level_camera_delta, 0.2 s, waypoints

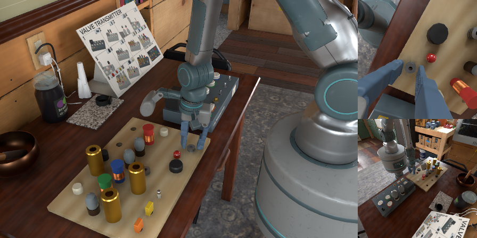R 24 652 755, -8 100 1, -98 -9 15, 33. Camera 696, 0 59 80, 100 0 0

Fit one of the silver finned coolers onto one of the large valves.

R500510499500501500500
